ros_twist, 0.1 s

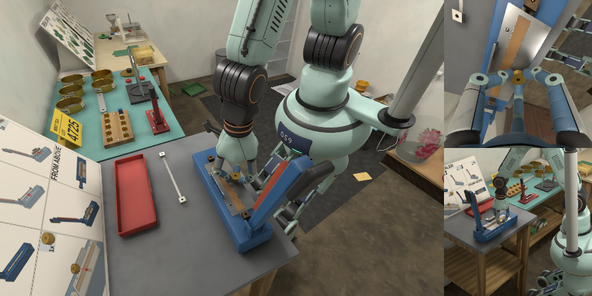R 354 69 78, 0 0 -100, -96 28 0, 17, tips 0 -17 145, 15 8 146, -13 9 145. Base. Camera 586 342 498, -42 -61 -67, -81 58 -2

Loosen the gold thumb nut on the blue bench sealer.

twist: {linear: {x: 0.002, y: -0.006, z: 0.001}, angular: {x: 0.03, y: 0.02, z: 0.39}}
gripper: {position: 0.045}
thumb: {thumb_x: 0.000, thumb_y: 0.000, thumb_z: 0.000}
index: {index_x: 0.000, index_y: 0.000, index_z: 0.000}
middle: {middle_x: 0.000, middle_y: 0.000, middle_z: 0.000}
cmd_vel: {linear: {x: 0.000, y: 0.000}, angular: {z: 0.00}}
